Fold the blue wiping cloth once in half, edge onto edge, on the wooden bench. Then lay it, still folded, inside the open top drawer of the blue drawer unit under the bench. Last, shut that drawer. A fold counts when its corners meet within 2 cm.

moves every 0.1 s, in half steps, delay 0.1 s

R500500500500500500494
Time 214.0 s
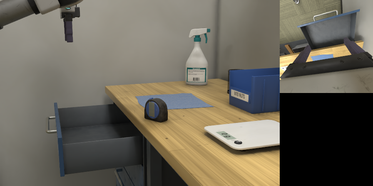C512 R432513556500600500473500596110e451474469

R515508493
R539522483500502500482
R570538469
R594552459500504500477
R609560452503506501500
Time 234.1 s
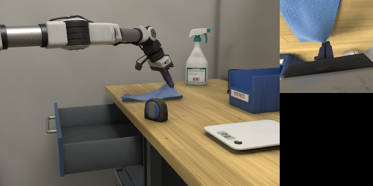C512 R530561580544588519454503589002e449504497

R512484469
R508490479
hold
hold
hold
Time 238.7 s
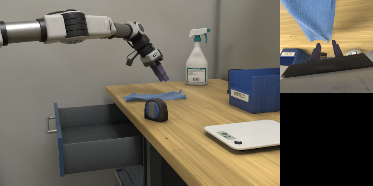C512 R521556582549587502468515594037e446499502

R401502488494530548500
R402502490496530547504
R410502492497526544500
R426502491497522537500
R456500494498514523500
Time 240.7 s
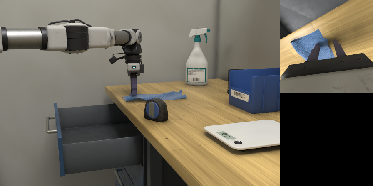C512 R491570579500600496493504600046e447508501

R501500497500500500470
R500500496
R500500496500500500490
hold
R501500497500500500495
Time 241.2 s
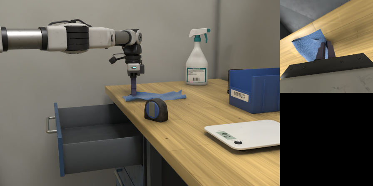C512 R491570578500600496493504600005e448508500

R501500497
R502500496
R501500497
hold
R500496500
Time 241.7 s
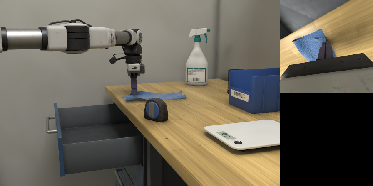C512 R491570577500600496493504600002e448508499

R500492500
R499488498
R499488498
R499490498
R500494500
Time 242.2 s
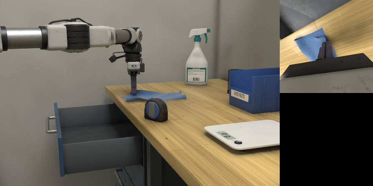C512 R491568577500600496493504600002e449507499

R500496500
R500498500
hold
hold
R492494491502492499500
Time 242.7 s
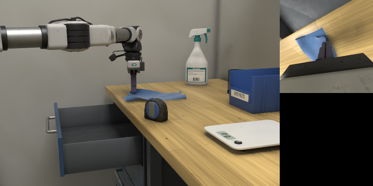C512 R491567577500600496493504600002e449506498

R484488482503484501500
R483484475503482501500
R481484477504482502500
R479484478504482502500
R480484479503482501500
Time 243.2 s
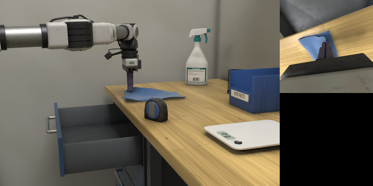C512 R487564572500600499480501598002e452505490

R487490487500488500500
hold
hold
hold
hold
hold
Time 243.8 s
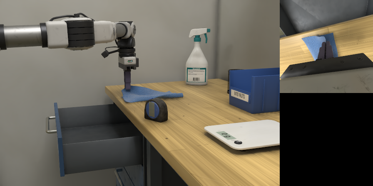C512 R485562570500600500473501596002e454504485

R500510504
R500518507
R497524511
R497524511
R496524509
R498522508
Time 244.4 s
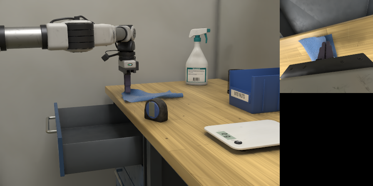C512 R484566572500600499474501596002e453506487

R499514506
hold
hold
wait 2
R500500500500500500512
hold
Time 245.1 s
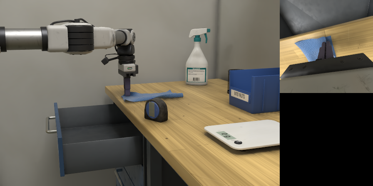C512 R484569573500600500474501596002e453507488

hold
hold
hold
hold
R496500505500500500516
R490500513
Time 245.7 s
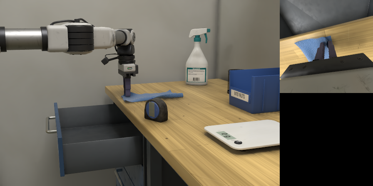C512 R484569573500600500474501596021e453507488

R484500524500500500506
R483500529
R486502530
R486502527
R489504521
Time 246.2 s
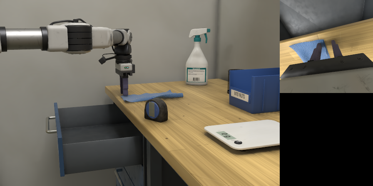C512 R481569579500600499474501596034e451507493

R492506514
R499494506
R501468502
R514446503502498496500
R533440508505494490500
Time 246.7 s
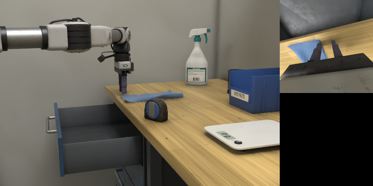C512 R480566581501600500474501596034e450507496

R565456514508492479503
R599478524512488467500
R621496529514484458504
R629500531515482456500
R629500531515484456500
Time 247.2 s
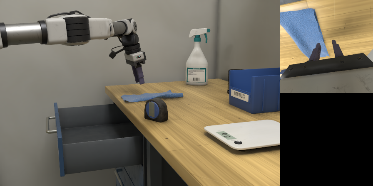C512 R501559586524597510464499593038e449502498

R628500532515484456500
R613500527514486458500
R589500523512488467500
R559498515508492479503
R527498509
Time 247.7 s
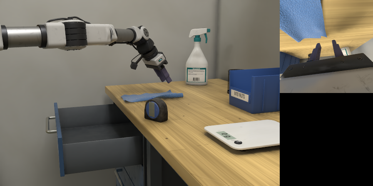C512 R528559593551583525453502588038e445505504

R508500502
hold
hold
hold
hold
R500520500
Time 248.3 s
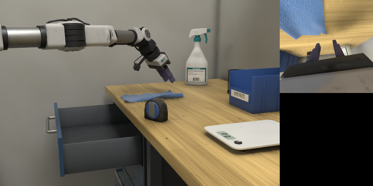C512 R530559594553581526453503588041e444506506

R500538500
R501542502
R501530502
R500526500
R501524497500500500490
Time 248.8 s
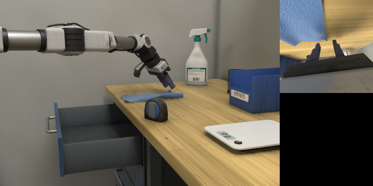C512 R530566594553581526453503588041e443510508

R502516499
R502506499501500497481
hold
R502500496500500500491
R501500497
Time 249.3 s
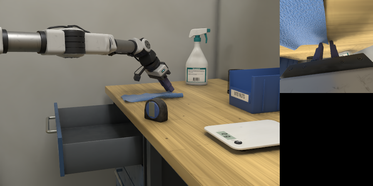C512 R530569593553580526453503588015e444512507

R501500497500500500495
R502500496500500500500
R502500496500500500495
hold
hold
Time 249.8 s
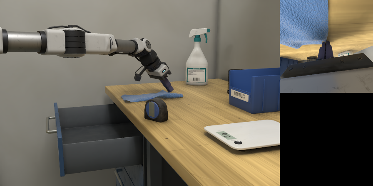C512 R531569592553581526453503588002e444512506

R502500499
hold
hold
R499498498
R501496497
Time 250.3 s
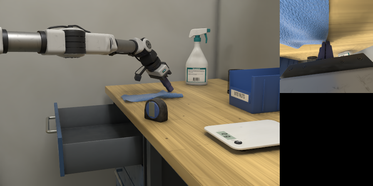C512 R531569592553581526453503588002e444512506

R502494496
R502494496
hold
hold
hold
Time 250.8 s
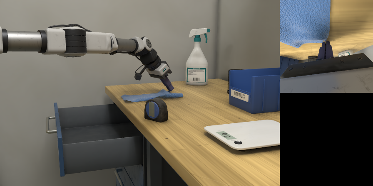C512 R531568592553581526453503588002e445511505

R506498494
R512496485
R516494481
R515496482
R515496482
R515496482
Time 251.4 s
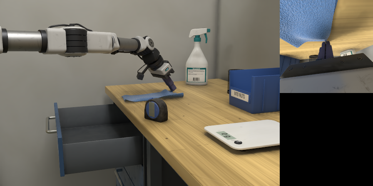C512 R534567589553581526453503588002e446511503

R510496487
hold
hold
hold
R502504503505500497500
R501508506511500491500
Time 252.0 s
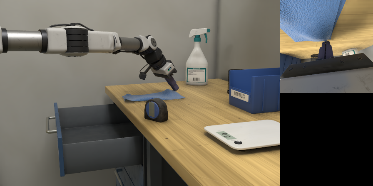C512 R536566586553581526453503588002e447510501

R504510507514500489500
R502508508514500489512
R500504504510500494500
hold
hold
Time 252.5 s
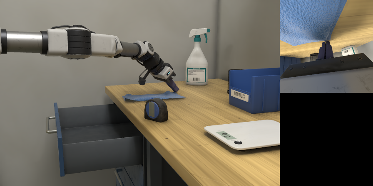C512 R536568588559574533453498588008e450512494

R499500503500500500510
R496500509
R494500518
R497500525
R500500526
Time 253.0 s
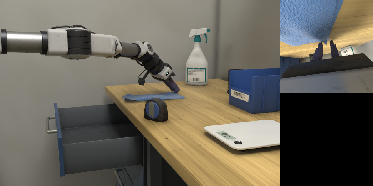C512 R535568589559573534453497588024e450512496

R500502523
R501504516500500500503
R501506509
R499502506
R494480499
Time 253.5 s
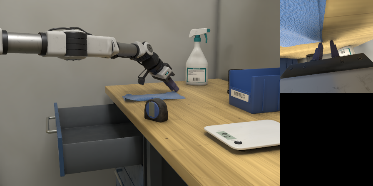C512 R535569594559574534453497588024e446513503

R485454495500502500504
R476438484502510503500
R466440479506522510509
R459454471509538518500
R451468467510552524507
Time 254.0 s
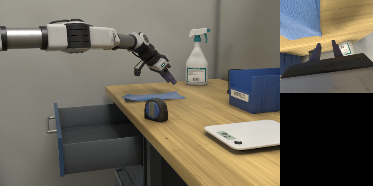C512 R531558592559574531459494591037e450506496

R447478464511558529500
R447482464511558529508
R449488466512558528500e501492497
R449490466512560528507
R447494464512560528500
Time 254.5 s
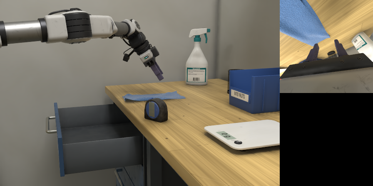C512 R518552583552585512507481598052e451499493

R445496464511558529500
R445502464511558529500
R443504465512560528500
R442510463512560528500
R442512463512558528500
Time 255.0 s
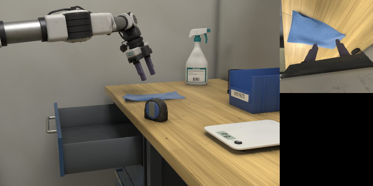C512 R505551574533594500558480579059e452499490

R442516463511558529500
R442518463511558529500
R444518466511554526500
R454514472509546523500
R471510483507528515500
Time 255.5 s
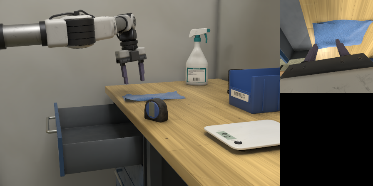C512 R491555565510599499592491539059e455503480

hold
hold
hold
R498522501498502501500
R497542502498504501500
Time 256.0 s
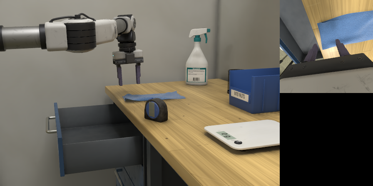C512 R487556563504600501596496527059e456505477

R495554503500506500500
R495548503
R498538501500504500500
R500530500
R500524500
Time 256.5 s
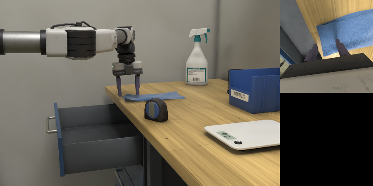C512 R486568563503600500597497523059e456510477

R498522501502500499493
R500514500
R503506501500500500484
R506504501
R506504501500500500490
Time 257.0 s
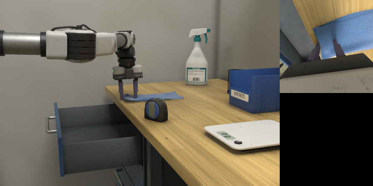C512 R486571564503600501597497523043e456512477

hold
R502504499500500500492
R503504501
R503504501498500501490
R503504501
